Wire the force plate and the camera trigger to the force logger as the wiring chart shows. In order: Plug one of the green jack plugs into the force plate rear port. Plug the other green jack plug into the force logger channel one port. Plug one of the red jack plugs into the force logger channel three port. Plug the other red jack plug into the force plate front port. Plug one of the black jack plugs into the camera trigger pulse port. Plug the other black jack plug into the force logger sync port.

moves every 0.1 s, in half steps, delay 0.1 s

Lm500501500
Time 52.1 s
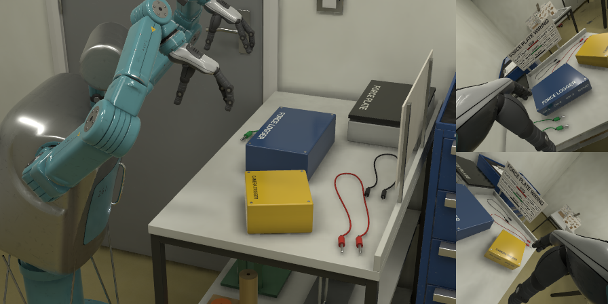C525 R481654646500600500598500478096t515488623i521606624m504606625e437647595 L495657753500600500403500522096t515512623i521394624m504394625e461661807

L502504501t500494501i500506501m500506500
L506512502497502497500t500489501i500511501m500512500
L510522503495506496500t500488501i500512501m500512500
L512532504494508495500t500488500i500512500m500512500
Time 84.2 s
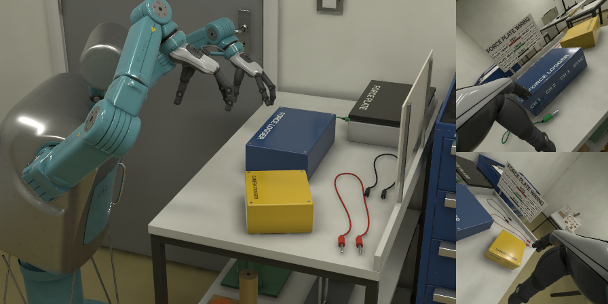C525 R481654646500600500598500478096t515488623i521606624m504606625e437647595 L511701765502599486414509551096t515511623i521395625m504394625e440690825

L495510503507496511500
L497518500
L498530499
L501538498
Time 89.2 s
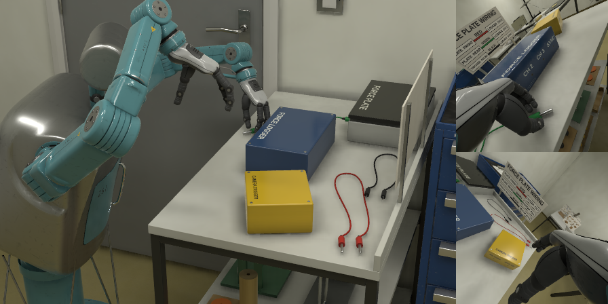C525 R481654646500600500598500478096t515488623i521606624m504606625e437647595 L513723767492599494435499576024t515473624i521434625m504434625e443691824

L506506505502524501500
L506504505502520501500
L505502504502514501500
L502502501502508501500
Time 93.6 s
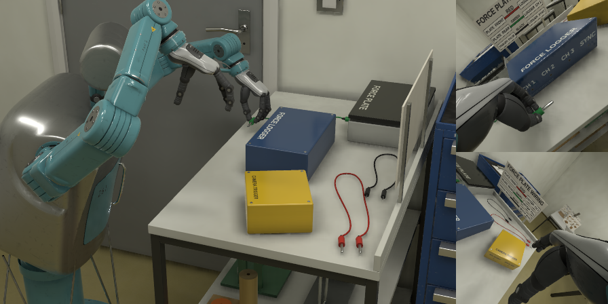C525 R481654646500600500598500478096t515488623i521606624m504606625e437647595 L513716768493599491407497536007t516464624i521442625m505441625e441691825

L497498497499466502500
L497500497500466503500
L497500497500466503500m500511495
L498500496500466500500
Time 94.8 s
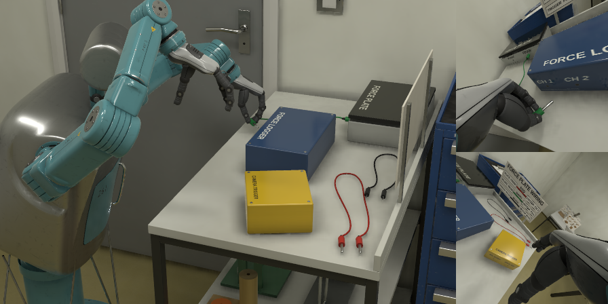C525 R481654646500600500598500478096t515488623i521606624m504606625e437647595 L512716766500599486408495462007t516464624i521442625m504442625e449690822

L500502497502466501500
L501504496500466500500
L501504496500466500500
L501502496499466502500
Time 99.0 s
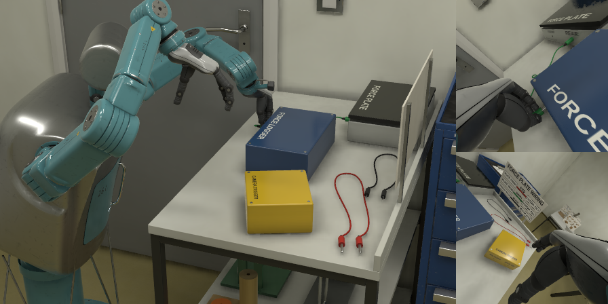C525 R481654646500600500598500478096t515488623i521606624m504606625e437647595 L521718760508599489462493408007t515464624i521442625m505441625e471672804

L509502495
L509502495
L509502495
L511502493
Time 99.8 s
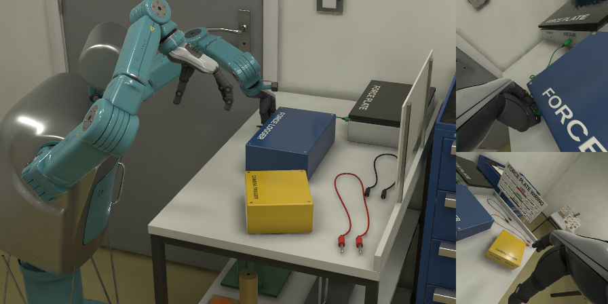C525 R481654646500600500598500478096t515488623i521606624m504606625e437647595 L523718759508599489462493408007t513464624i520442625m504441624e472672802

L515504491
L513504493
hold
hold
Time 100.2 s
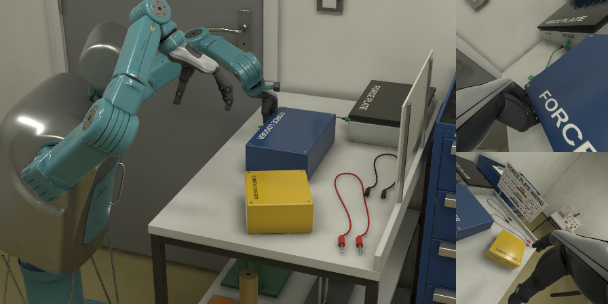C525 R481654646500600500598500478096t515488623i521606624m504606625e437647595 L525718758508599489462493408007t513464624i520442625m505442624e473672801

hold
L509504495
L511504493
L511504493t508475489m500510496
hold
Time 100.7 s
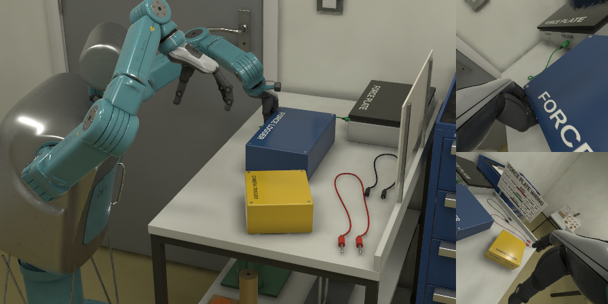C525 R481654646500600500598500478096t515488623i521606624m504606625e437647595 L525718758508599489462493408007t513463624i520442625m505442624e473672801

L509504495
L509504495
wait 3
L507504495
L503502497
L501502498t509475489
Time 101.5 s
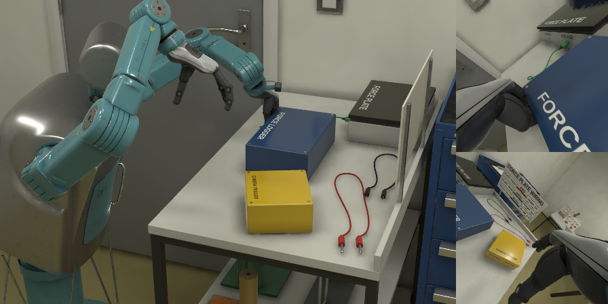C525 R481654646500600500598500478096t515488623i521606624m504606625e437647595 L526718758508599489462493408007t513463624i520442625m504441625e474672801

L500502497
L498502499
L498502499
L497502500
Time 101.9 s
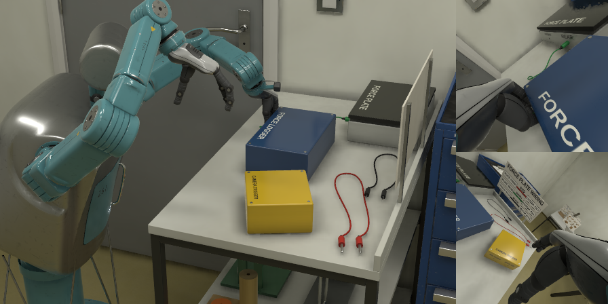C525 R481654646500600500598500478096t515488623i521606624m504606625e437647595 L525718758509599489462493408007t515463624i521442625m504442624e473672802

L496502499
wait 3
Lt503487496i500508497m500505498
L498504499t499500500i500501500m500501500
Lt500501500i500499500m500499500
Lt500501500i499499500m500498500
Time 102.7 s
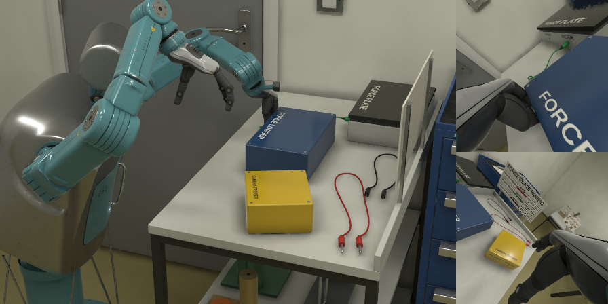C525 R481654646500600500598500478096t515488623i521606624m504606625e437647595 L525718758509599489462493408008t516464624i521442625m504441625e473672802

Lt501501500i500498500m500498500
L500502500t500502500i500498500m500498500
Lt500508500i500494500m500494500
Li500493500m500494500
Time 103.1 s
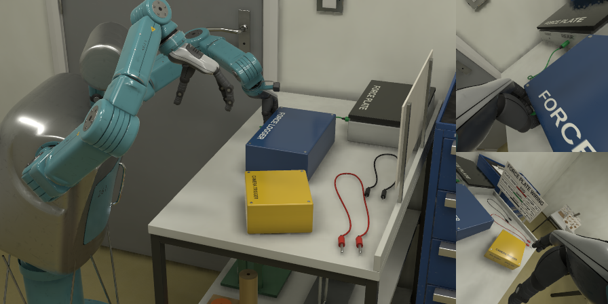C525 R481654646500600500598500478096t515488623i521606624m504606625e437647595 L525718758509599489462493408014t516467624i521438625m504438625e473672802

Lt500505500i500496500m500497500
R507502498t500505501i500495501m500494500 L498494499t500501500
R515508494498500499500t500511501i500489501m500489500e494498495 L497482500i500501500
R530516488495498496500t500511501i500487501m500488500e492500491 L496466502
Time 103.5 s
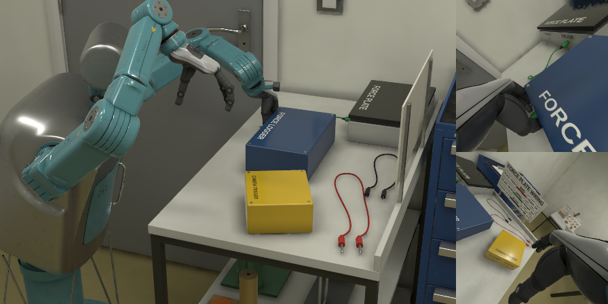C525 R482654646500600500598500478096t515491624i521602625m504603625e437647595 L525717758508599489462493408025t515473624i521433625m504433625e473672802

R542520483495498493500t500512500i500489500m500488500 L493452505500502500500
R553526479494498492500t500512500i500489500m500488500 L492444506501508498500
R555528477494498492500t500512500i500489500m500488500 L495442509503516497500
R553526479494498492500t500512500i500489500m500488500 L495444509503524497500e479486514
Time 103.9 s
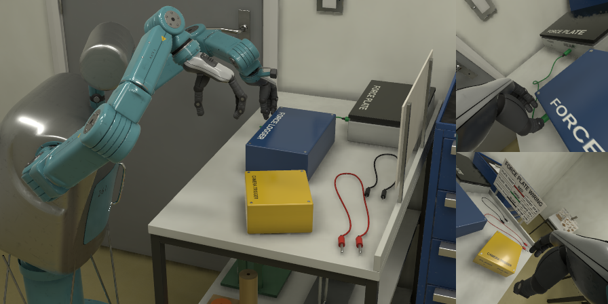C525 R492659642504600496598495479064t515507624i521586626m504586625e437648593 L524707759509599489458494409024t515473624i521434625m504434625e471669802

R555526477494498492500t500511500i500489500m500488500 L495448509503528497500e476488517
R556528479494498492500t500510500i500488500m500488500 L497456510503532497500e475492518
R553526476494498492500t500509500i500488500m500489500 L500462510504534495500
R553526476494498492500t500509500i500494500m500495500 L501470511504534495500
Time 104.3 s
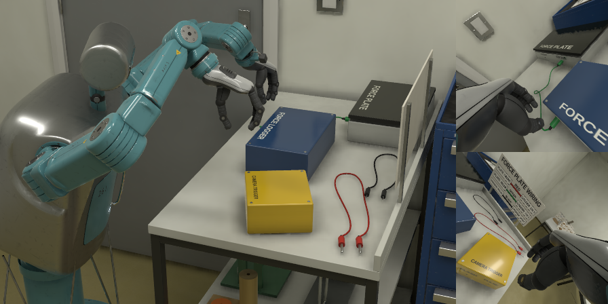C525 R503664637509599491598489481036t515520625i521571626m504571625e440653591 L523697761509599489440497420024t515473624i521434625m504434625e467667806

R553526476494498492500t500503500i500496500m500496500 L504476508503532497500
R553526479494498492500t500504500 L505480507503532497500
R553526479495498493500t500504499i500496499m500497499e508512499 L506482505501534496500
R553526479495498493500t500502500i500500499m500499500e510514500 L506484505501534496500
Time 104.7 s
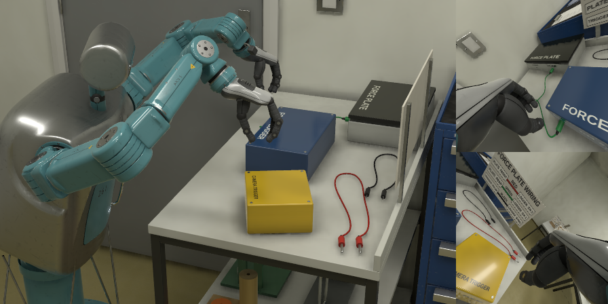C525 R515669632514598487597483483024t515527625i521565626m504566625e443658590 L524692763509599489423500437024t515473624i521434625m504434625e463668810

R553526479494498492500t500501500i500501500e517524501 L508486506500532497500
R553528479492498494500 L508490506500532497500e490524515
R552526480492498494500 L509490508501534496500e491524514
R549528481494498495500 L509494508501534496500e485518516
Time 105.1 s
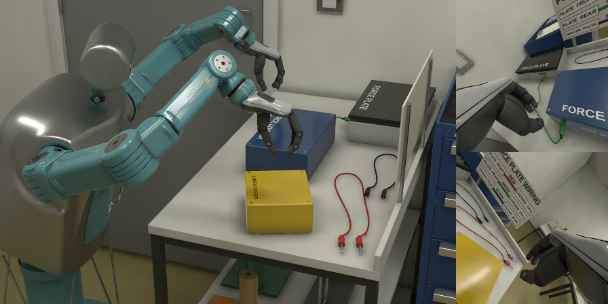C525 R526675627519597482597479485022t515528624i521566625m504565625e446662591 L525689764509599487410502457024t515473624i521434625m504434625e460672813

R552528480494498495500 L509494505500532497500e487514513
R552530480494498495500 L509494505500532497500e491518511
R551532482495498496500 L509496505500534497500e492518509
R550534479496498499500 L511494506500534497500e495514506
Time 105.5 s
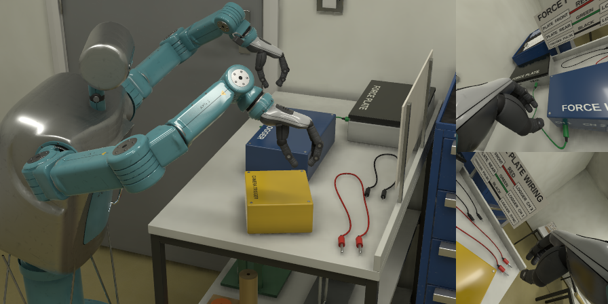C525 R537681623522595478596475488022t515528624i521566626m504565625e449665592 L527687765508599486402505480024t515473624i521434625m504434625e457676816

R548534479494500501500 L509494505501532498500
R545536483495500503500 L511494506503532497500
R544540484496500505500 L511494506501534496500
R540546486497500507500 L511494506500534497500
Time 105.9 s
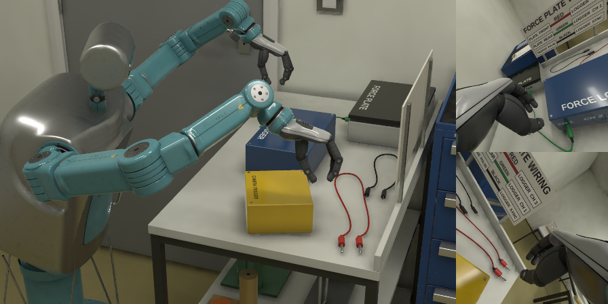C525 R548689619519595475597477489022t515528624i521566626m504565625e454670597 L529686766506599485401507508024t515473624i521434625m504434625e456679817

R537552489497500513500 L511494506500532497500
R534554489497500516500 L509496505500528497500
R533556491497500516500 L506496502500524497500
R526560493500500516500 L504498501501516498500
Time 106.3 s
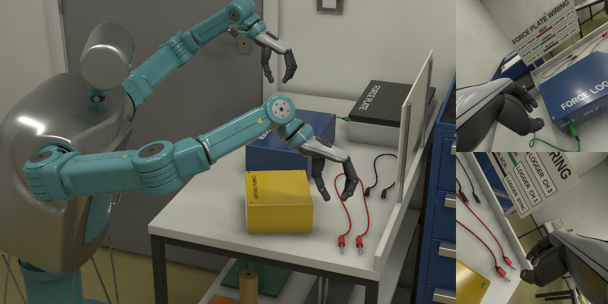C525 R554699617510596474598486489022t515528624i521566626m504565625e459673603 L531685767505599484404509526024t515473624i521434625m504434625e456679817

R517562495500500516500
R510556498501500514500
R507542498501500511500
R506526499499500507500
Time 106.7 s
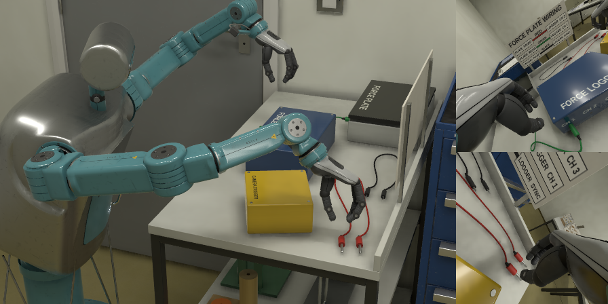C525 R557711616499597474599498489022t515528624i521566626m504565625e463678612 L531685767504599484405509531024t515473624i521434625m504434625e457679817

R503512500
R500504500500500500500
hold
hold
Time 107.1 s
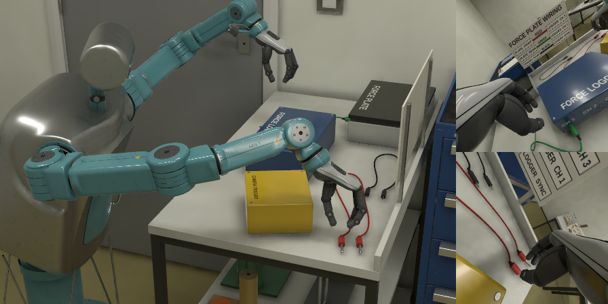C525 R557714615497597474599500489022t515528624i521566626m504565625e465680614 L531685767504599484405509531024t515473624i521434625m504434625e457679817

hold
R500504503
R502508501500500503500
R500514500
R500518500500500503500
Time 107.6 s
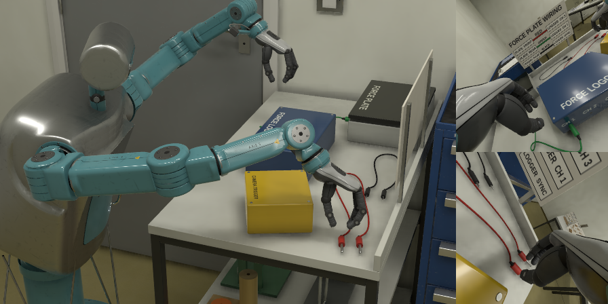C525 R557715616497597474599500489022t515528624i521566626m504565625e465680615 L531685767504599484405509531024t515473624i521434625m504434625e457679817

R498520499499500504500
R500520500
R500520503500500503500
R500520500
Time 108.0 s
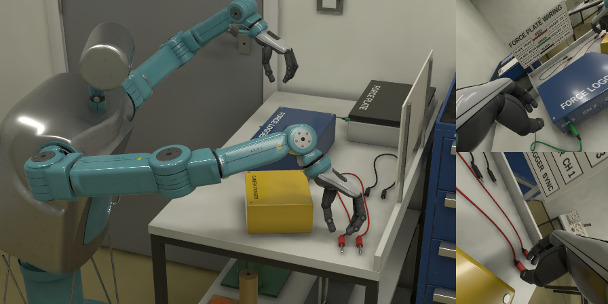C525 R557718616494596474599503489022t515528624i521566626m504565625e465682616 L531685767504599484405509531024t515473624i521434625m504434625e457679817

R500520500
R500520500
R502516501
R502512501
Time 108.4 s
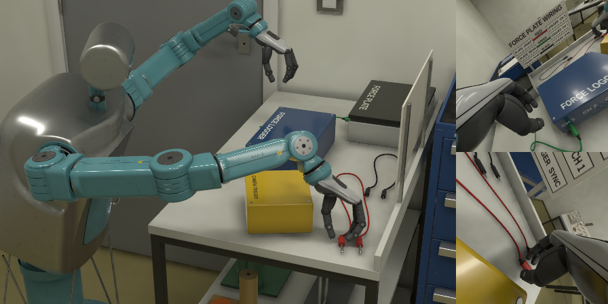C525 R557723616494596474599503489022t515528624i521566626m504565625e466685615 L531685767504599484405509531024t515473624i521434625m504434625e457679817

hold
hold
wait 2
Rt500503500i500497500m500497500
R501502498t500505500i500495500m500495500
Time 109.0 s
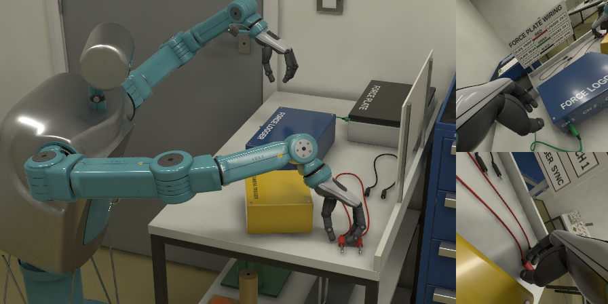C525 R557724616494596474599503489021t515529624i521565626m504564626e466685615 L531685767504599484405509531024t515473624i521434625m504434625e457679817

Rt500505500i500494500m500495500
Rt500505500i500494500m500494500
Rt500504500i500494500m500494500
Rt500501500i500498500m500499500
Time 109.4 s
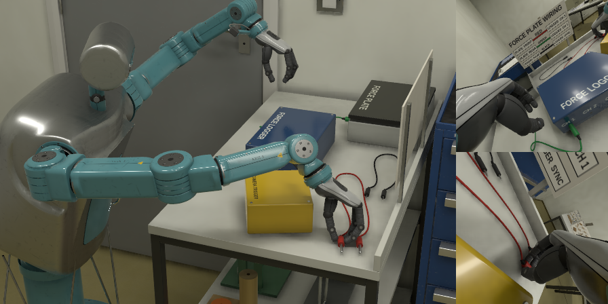C525 R557724616494596474599503489011t515533625i521560626m504559626e466685615 L531685767504599484405509531024t515473624i521434625m504434625e457679817

Rt501511496i500493497m500497498 L500500500
Rt502522491i499487494m500494496
Rt503529487i499482491m500491495
Rt503527488i499482492
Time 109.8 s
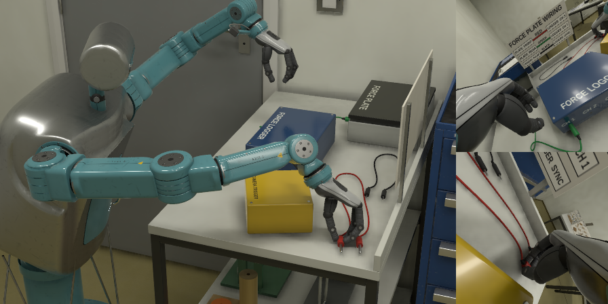C525 R557724616494596474599503489008t515535624i521558625m504557625e466685615 L531685767504599484405509531024t515473624i521434625m504434625e457679817

Ri499481492
hold
hold
R500498500
